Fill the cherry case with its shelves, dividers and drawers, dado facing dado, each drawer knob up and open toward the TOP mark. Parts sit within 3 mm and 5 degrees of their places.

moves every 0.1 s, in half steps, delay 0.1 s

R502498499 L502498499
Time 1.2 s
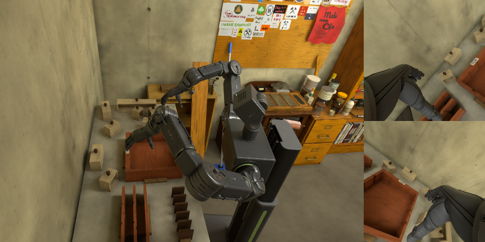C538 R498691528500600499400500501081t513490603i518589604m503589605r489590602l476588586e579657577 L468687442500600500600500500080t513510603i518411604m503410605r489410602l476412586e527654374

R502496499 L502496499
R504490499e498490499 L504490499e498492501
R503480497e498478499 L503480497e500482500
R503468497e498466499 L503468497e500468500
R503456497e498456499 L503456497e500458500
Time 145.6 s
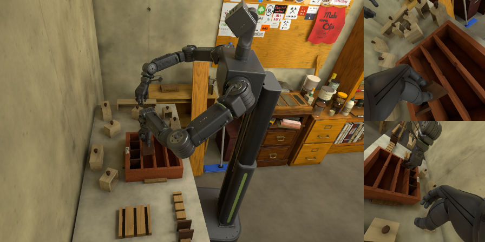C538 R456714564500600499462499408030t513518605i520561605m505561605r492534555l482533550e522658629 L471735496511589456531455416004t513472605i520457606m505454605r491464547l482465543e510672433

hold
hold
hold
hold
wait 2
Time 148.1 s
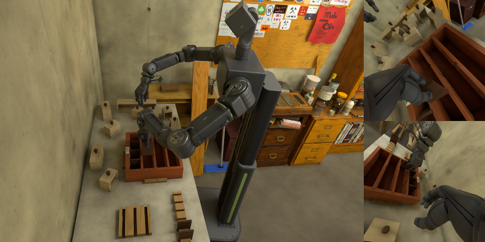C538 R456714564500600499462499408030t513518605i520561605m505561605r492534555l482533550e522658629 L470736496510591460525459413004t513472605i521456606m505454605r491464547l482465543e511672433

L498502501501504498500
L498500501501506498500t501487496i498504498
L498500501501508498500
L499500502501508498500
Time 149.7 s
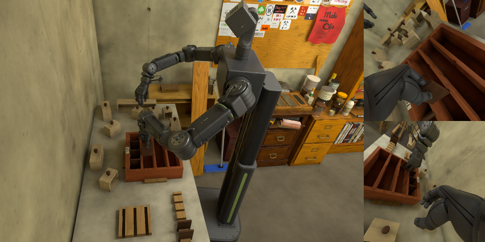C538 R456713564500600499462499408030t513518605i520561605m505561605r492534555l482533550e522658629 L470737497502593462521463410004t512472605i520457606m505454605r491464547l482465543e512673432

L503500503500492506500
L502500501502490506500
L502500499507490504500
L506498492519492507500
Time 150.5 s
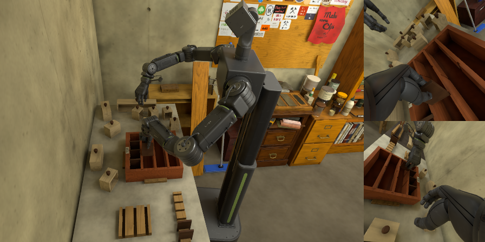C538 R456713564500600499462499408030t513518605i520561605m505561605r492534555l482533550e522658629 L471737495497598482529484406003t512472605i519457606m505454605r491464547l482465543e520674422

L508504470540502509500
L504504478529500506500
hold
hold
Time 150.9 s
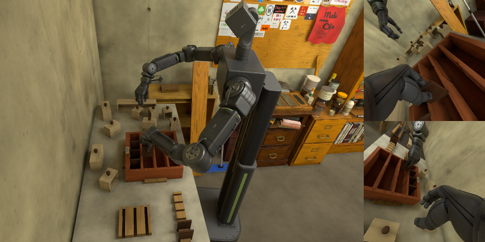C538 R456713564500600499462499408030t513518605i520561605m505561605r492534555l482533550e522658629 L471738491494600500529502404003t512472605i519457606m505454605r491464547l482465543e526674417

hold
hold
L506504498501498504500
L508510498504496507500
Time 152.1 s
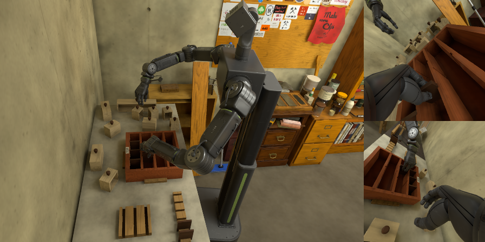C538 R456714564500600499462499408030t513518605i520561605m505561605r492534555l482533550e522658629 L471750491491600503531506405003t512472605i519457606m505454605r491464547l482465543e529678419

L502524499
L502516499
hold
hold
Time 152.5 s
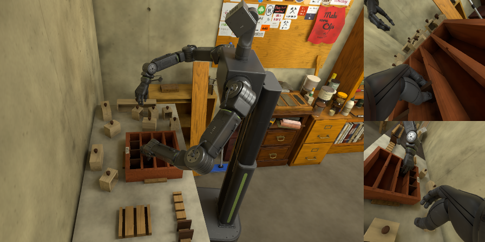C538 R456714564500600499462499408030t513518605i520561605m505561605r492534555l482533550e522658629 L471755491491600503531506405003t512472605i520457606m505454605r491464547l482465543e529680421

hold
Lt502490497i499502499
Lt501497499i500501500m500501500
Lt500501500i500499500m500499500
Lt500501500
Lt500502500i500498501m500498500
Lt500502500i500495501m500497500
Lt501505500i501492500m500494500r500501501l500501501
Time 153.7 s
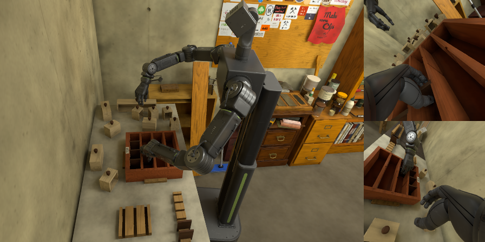C538 R456713564500600499462499408030t513518605i520561605m505561605r492534555l482533550e522658629 L472755491490600503531505405025t512481605i520443606m505443605r491464550l481465545e529681421

Lt500499500r500501504l500500502
L502494499r500501503l500500501
L504468499l500500501e494482487
L505438496r500500501
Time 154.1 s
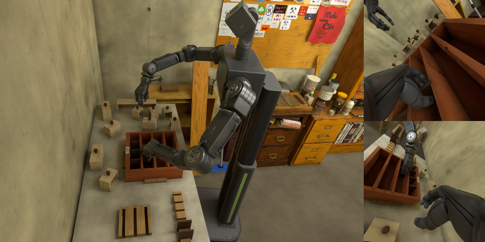C538 R456714564500600499462499408030t513518605i520561605m505561605r492534555l482533550e522658629 L472755491490600503531505405026t512480605i520441606m505442605r492466554l482467548e529681421

L515410479
L527402456499502498500l501500501
L546424417499504496500
L563454383499506496500
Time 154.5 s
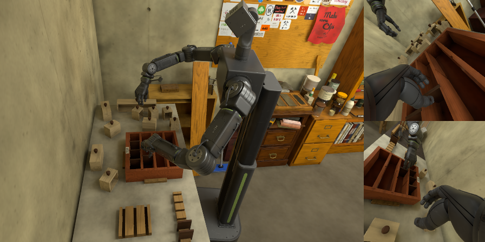C538 R455714564500600499462499408030t513518605i520561605m505561605r492534555l482533550e522658629 L473743488490600502531505405026t512480605i520441606m505442605r492466555l482467549e530674414

L578482357498506494500
L584494347498508494500
L585498345498508494500
L585500347498508494500
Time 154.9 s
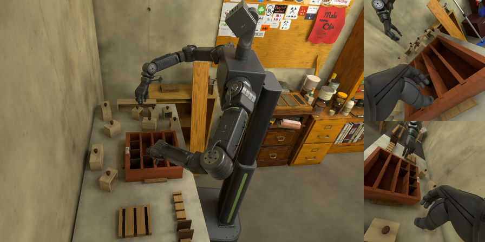C538 R456713564500600499462499408030t513518605i520561605m505561605r492534555l482533550e522658629 L484737467492600502528504404026t512480605i520441606m505442605r492466555l482467550e543662401

L585498345498506494500
L585500345498506494500
L585500345499508496500
L584500343499508496500
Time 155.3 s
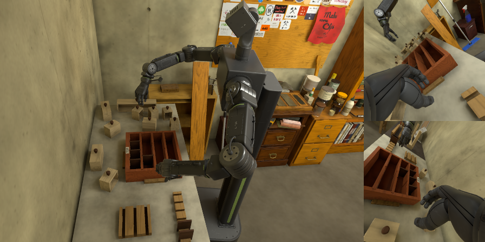C538 R456713564500600499462499408030t513518605i520561605m505561605r492534555l482533550e522658629 L498737441495600501524502403026t512480605i520441606m505442605r492466555l482467550e556648393

L584500343498508494500
L583502345498506494500
L578510355496506495500
L568522373497506497500
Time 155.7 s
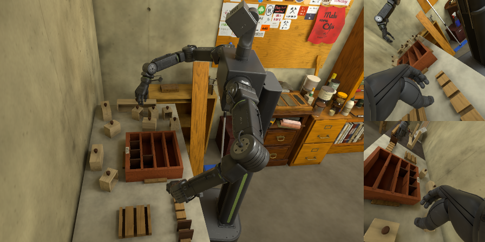C538 R456713564500600499462499408030t513518605i520561605m505561605r492534555l482533550e522658629 L514737412498600501519501402026t512480605i520441606m505442605r492466555l482467550e562636391

L547538413
L528548454
L512540484
hold
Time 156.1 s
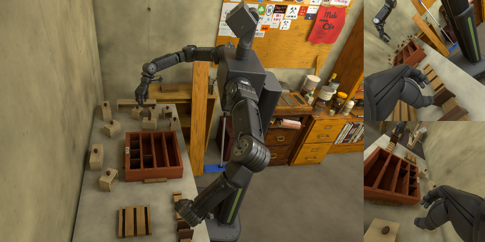C538 R456713563500600499462499408030t513518605i520561605m505561605r492534555l482533550e522658629 L521742398499600501517501401026t512480605i520441606m505442605r492466555l482467550e562640392

hold
hold
hold
hold
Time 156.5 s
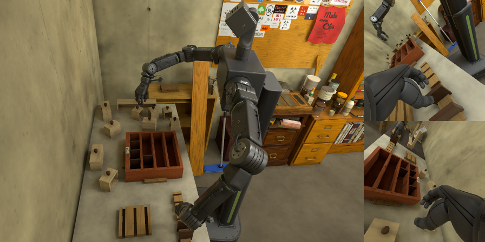C538 R456713563500600499462499408030t513518605i520561605m505561605r492534555l482533550e522658629 L521745397500600500517500401026t512480605i520441606m505442605r492466555l482467550e561642392

hold
L501498504
hold
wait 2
L501514504
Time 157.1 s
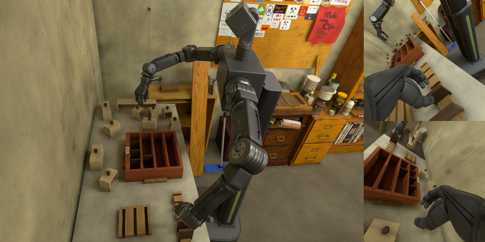C538 R456713563500600499462499408030t513518605i520561605m505561605r492534555l482533550e522658629 L521745398500600500517500401026t512480605i520441606m505442605r492466555l482467550e561642392

L502528506499500498500
L502540506
L504540505t500496500i500504500m500503500
L503538503t500493500i500506500m500505500
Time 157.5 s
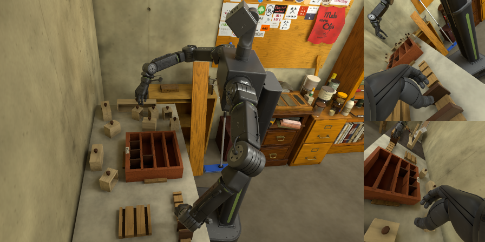C538 R456713563500600499462499408030t513518605i520561605m505561605r492534555l482533550e522658629 L521751398501600500517500401025t512480605i520442606m505442605r492466555l482467550e560647393

L505532503i500506500m500505500
L503522503t500494500i500506500m500505500
Lt500494500i500506500m500505500
Lt500494500i500507500m500505500
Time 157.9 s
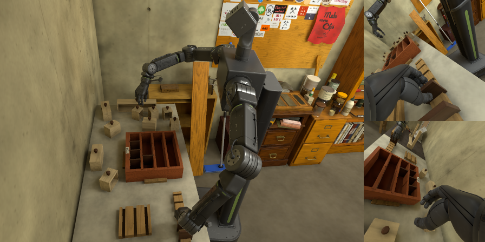C538 R456713563500600499462499408030t513518605i520561605m505561605r492534555l482533550e522658629 L521755398501600500517500401010t512472605i520450606m505449606r492466555l482467550e559652394

Lt500494500i500507500m500505500
Lt500499500m500505500
Lt500499499i499501499m500506500
Lt501488496i498507497m500503498
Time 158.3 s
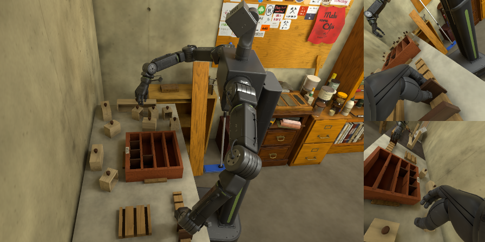C538 R456713564500600499462499408030t513518605i520561605m505561605r492534555l482533550e522658629 L521755398501600500517499401005t512472606i521454606m505454606r492466555l482467550e559652394

Lt502479492i497509496m500505496r500500497l500500498
Lt503473489i497512496m500507495
L502496501t503475490m499509495
L502482501i497514495r500500498l501500498
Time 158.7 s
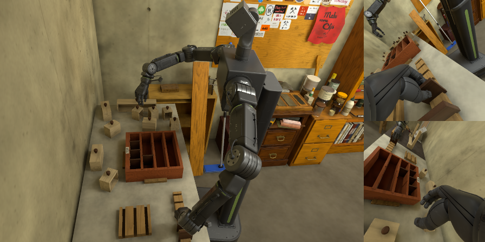C538 R456713563500600499462499408030t513518605i520561605m505561605r492534555l482533550e522658629 L521755398501600500517500401002t512468605i520453606m506453605r492466553l482467548e559652394

L502464501t503477490i497514494r500500498
L502438501r500500498l501500498
L502418501
L502408501r500500498l500500498
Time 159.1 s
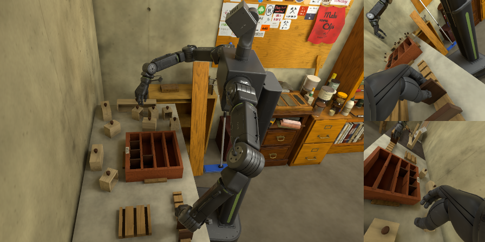C538 R456713563500600499462499408030t513518605i520561605m505561605r492534555l482533550e522658629 L521749398500600499517499401002t512468605i521454606m504453605r492466551l483467546e560647393

L502408501
L502422501
L502438501r500499498l500499499
L501462504
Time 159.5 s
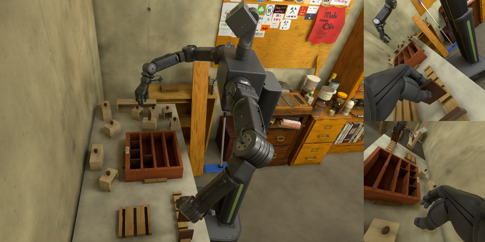C538 R456713564500600499462499408030t513518605i520561605m505561605r492534555l482533550e522658629 L521735398500600499517499401002t512468605i521454606m504453605r492466549l482467545e563634391

hold
L502494501
Lr500499499l500499499
hold
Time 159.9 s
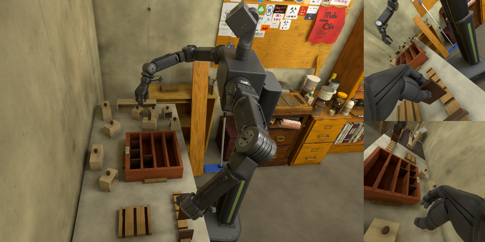C538 R456713563500600499462499408030t513518605i520561605m505561605r492534555l482533550e522658629 L521731398500600499517499401002t512468605i521454606m504453605r492465548l482466544e564630391

hold
L491498526498500501500t503479491i497512495r499499499
L478498553496500499500t503481493i497511496m501508496
L461498591493500498500t503483494i497509496m501507496
L448496620491498497500t503484495i497509497
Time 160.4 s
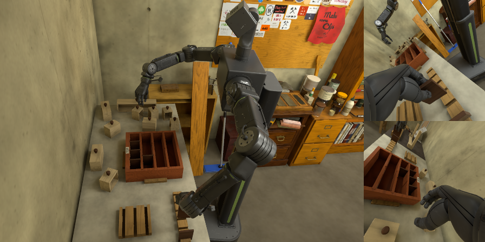C538 R456713563500600499462499408030t513518605i520561605m505561605r492534555l482533550e522658629 L520732401501600499517499401002t512469605i521454606m505453605r491464547l482465543e564630391

L438496642488498495500t503485495i498508497m499507497
L434494649487498498500t503486495m499506497
L432494654489498497500i498507497
L432494654489498497500e456594513
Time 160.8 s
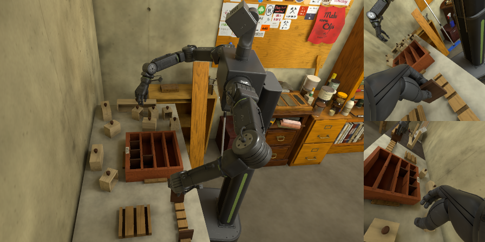C538 R456713564500600499462499408030t513518605i520561605m505561605r492534555l482533550e522658629 L511732423504600492517492402003t512469605i521455606m506452605r491464547l482465543e562635391

L430496655487498498500t503487496e439608525
L429496653487498498500
L429496653487496498500
L429496651487496498500m499505498
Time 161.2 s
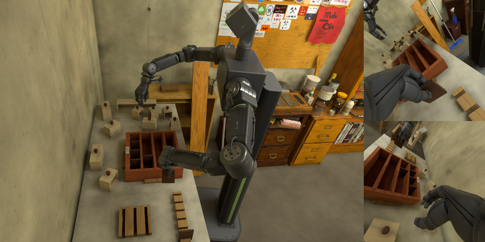C538 R456713563500600499462499408030t513518605i520561605m505561605r492534555l482533550e522659629 L499731448506599485517484403003t512469605i521454606m506453605r491464547l482465543e553652395

L431496652487498498500i498506498
L432498654487498498500
L434498654487498498500
L435498651489498497500e380542622
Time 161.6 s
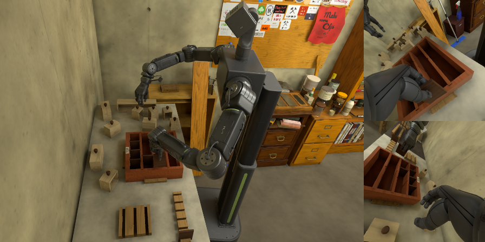C538 R456713564500600499462499408030t513518605i520561605m505561605r492534555l482533550e522658629 L487731473509597478518476405003t512469605i520454606m505452605r491464547l482465543e535670408

L440500641489498497500e383510617
L446502627489500497500e392490612
L453506608491500498500e410480602
L459510594493500498500e431484596
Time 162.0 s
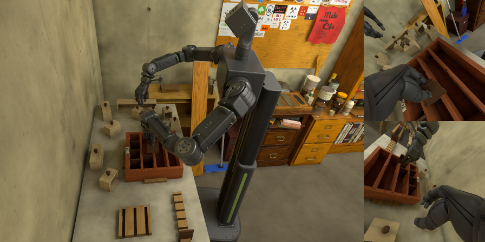C538 R455714564500600499462499408030t513518605i520561605m505561605r492534555l482533550e522658629 L476731497512595471518469407003t512469605i520453606m505452605r491464547l482465543e516675428

L465514579496498499500e449490586
L472516567496498499500
L477514557496498499500
L481512548
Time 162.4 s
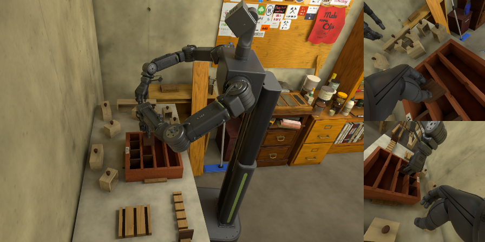C538 R456714564500600499462499408030t513518605i520561605m505561605r492534555l482533550e522658629 L469733512513593467518465408003t512469605i520453606m505452605r491464547l482465543e506673444

L488508531498500501500
hold
L501500502
hold
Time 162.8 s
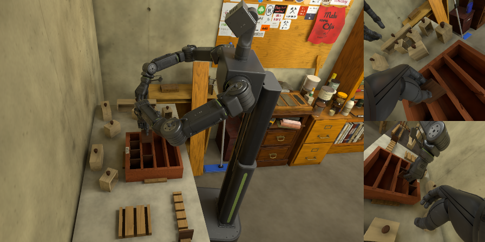C538 R456714564500600499462499408030t513518605i520561605m505561605r492534555l482533550e522658629 L467735519514593465518463409003t512469605i520453606m505452605r491464547l482465543e504673452

hold
hold
hold
L503500495
hold
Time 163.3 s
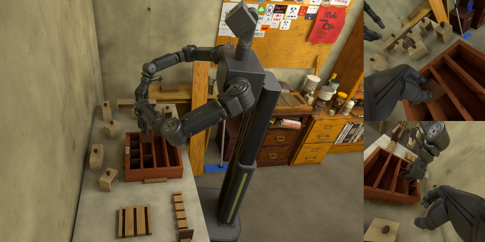C538 R456714564500600499462499408030t513518605i520561605m505561605r492534555l482533550e522658629 L467735519513593465518463409003t512469605i520453606m505452605r491464547l482465543e504673452

hold
hold
hold
L502502501497500497500
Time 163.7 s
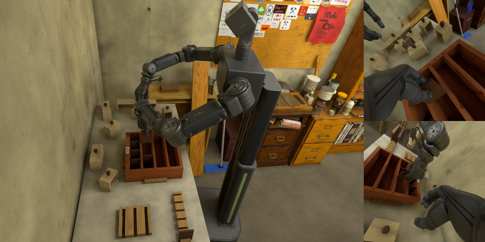C538 R456714564500600499462499408030t513518605i520561605m505561605r492534555l482533550e522658629 L467735518513593465519463409003t512469605i520453606m505452605r491464547l482465543e504673451

L503504503494502495500
L501506502
hold
L498502499499502498500t501488496i499507498
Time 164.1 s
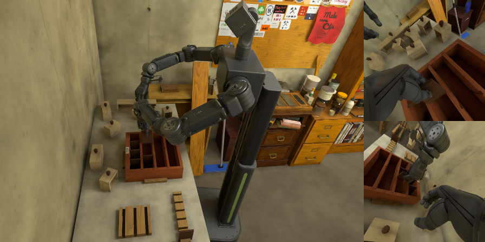C538 R456714564500600499462499408030t513518605i520561605m505561605r492534555l482533550e522658629 L467736519515592463517461410003t512469605i520453606m505452605r491464547l482465543e503673453

L498502499
L498502499499506498500
L498500501499508498500e491490513
L498500501501510498500e489486512
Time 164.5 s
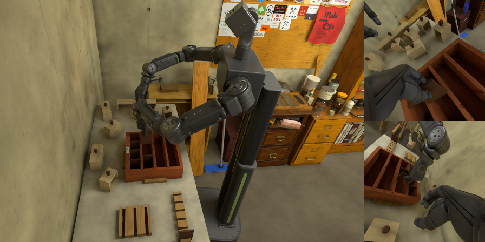C538 R456714564500600499462499408030t513518605i520561605m505561605r492534555l482533550e522658629 L466737519515591462514460409003t512469605i521454606m505452605r491464547l482465543e503673455

L500500500501510498500
L500500500
hold
hold
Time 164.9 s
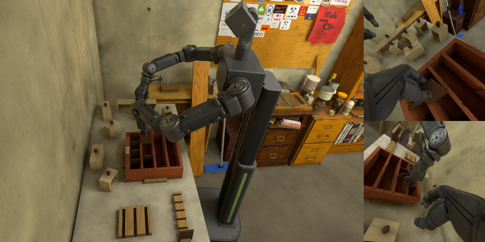C538 R456714564500600499462499408030t513518605i520561605m505561605r492534555l482533550e522658629 L465737519515591462510460409003t512469605i521454606m505452606r491464547l482465543e502671456

hold
L505498496504498505500
L507498496509494508500
L507500496508496512500
L508500498506498513500
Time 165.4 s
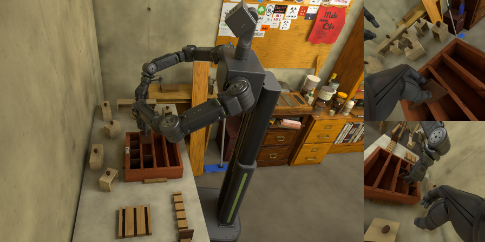C538 R456714564500600499462499408030t513518605i520561605m505561605r492534555l482533550e522658629 L466737519513592463511462408003t512469605i521454606m505452606r491464547l482465543e502672454

L508500500502498512500e502496487
L508502500499498511500
L506502500498494509500
L502500501500490506500
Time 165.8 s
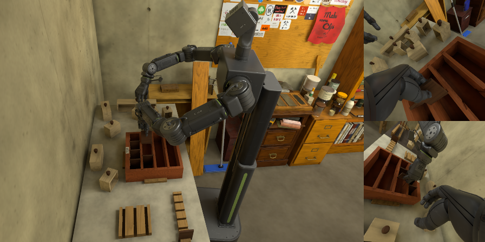C538 R456713564500600499462499408030t513518605i520561605m505561605r492534555l482533550e522658629 L466737519507594465515465408003t512469605i521454606m505452606r491464547l482465543e503672451

L502500501504490505500
L502498499507490504500
L506498492519494507500
L507496483530496508500
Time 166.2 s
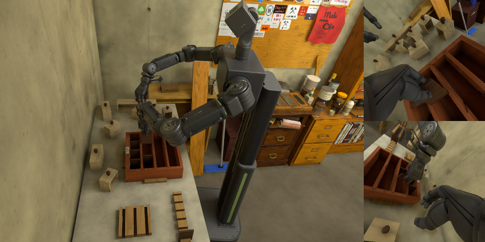C538 R456714564500600499462499408030t513518605i520561605m505561605r492534555l482533550e522658629 L466738520506594467521466408003t512469605i521454606m505452606r491464547l482465543e503672450

L509496474538498509500
L509498468544500508500
L509502468544500508500
L507506469542500506500
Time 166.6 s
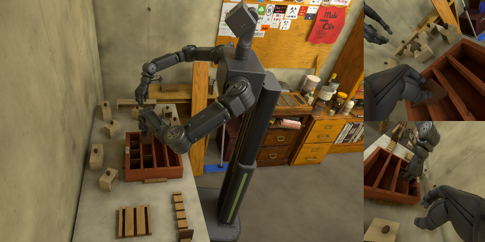C538 R456714564500600499462499408030t513518605i520561605m505561605r492534555l482533550e522658629 L467737517502599486524485404003t512469605i521454606m505452606r491464547l482465543e509675440

L506506479529500506500
hold
Lt503488496m500506497
hold
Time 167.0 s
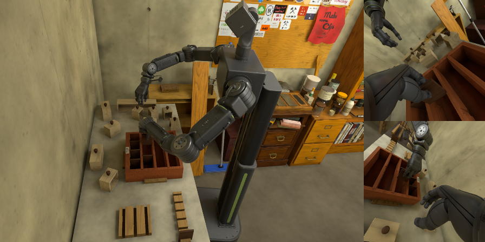C538 R456713564500600499462499408030t513518605i520561605m505561605r492534555l482533550e522658629 L468738514499600504524504403003t512469605i521454606m505452606r491464547l482465543e515677432

hold
hold
hold
hold
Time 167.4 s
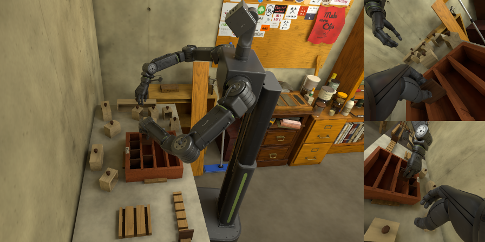C538 R456714564500600499462499408030t513518605i520561605m505561605r492534555l482533550e522658629 L468738514499600505524505403003t512469605i521454606m506452605r491464547l482465543e516677432

hold
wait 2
L501502498503500497500
L501508496505500494500
L501520496505500494500
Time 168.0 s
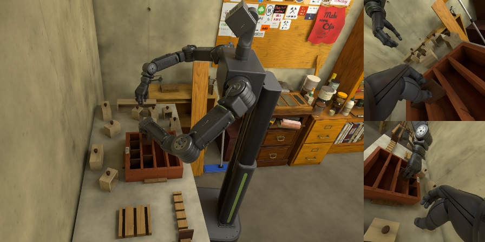C538 R456714564500600499462499408030t513518605i520561605m505561605r492534555l482533550e522658629 L468738514499600505524505403003t512469605i521454606m506452605r491464547l482465543e516677432

L501530496
L503542497
L504548499
L504550499
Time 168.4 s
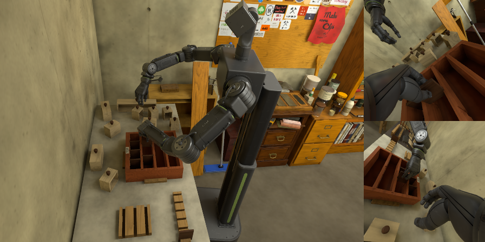C538 R456714564500600499462499408030t513518605i520561605m505561605r492534555l482533550e522658629 L468744513502600507524506403003t512469605i521454606m506452605r491464547l482465543e517680434

L502548499
L501542498
L502534499
L504524499
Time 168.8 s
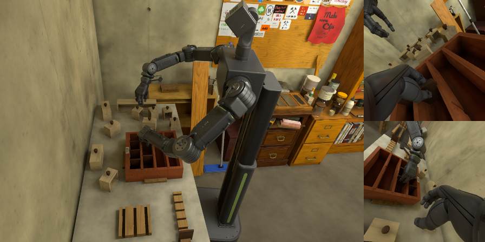C538 R456714564500600499462499408030t513518605i520561605m505561605r492534555l482533550e522658629 L467751514502600507524507403003t512469605i521454606m506452605r491464547l482465543e517683437

L502514499
L502506499
L502502499
hold
